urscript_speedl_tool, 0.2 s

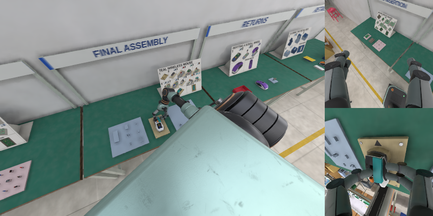R -29 769 414, -32 84 -44, 86 45 25, 26, tips 0 -22 129, 12 21 131, -12 21 130. L -450 113 -134, -70 68 22, 41 14 90, 126, tips 0 75 145, 12 -74 147, -12 -74 147. Base. Head -42 56. Camera 814, 0 83 56, 100 0 0

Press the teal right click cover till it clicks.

speedl(in_tool([0.000, 0.000, 0.000, 0.00, 0.00, 0.00]), a=5) # right
rq_move(186) # right
set_thumb([0.000, 0.000, 0.000]) # right
set_index([0.000, -0.008, 0.000]) # right
set_middle([0.000, -0.006, 0.000]) # right
speedl(in_tool([0.000, 0.000, 0.000, 0.00, 0.00, 0.00]), a=5) # left
rq_move(0) # left
set_thumb([0.000, 0.000, 0.000]) # left
set_index([0.000, 0.000, 0.000]) # left
set_middle([0.000, 0.000, 0.000]) # left
set_base([0.000, 0.000, 0.00])
set_head([0.00, 0.00])
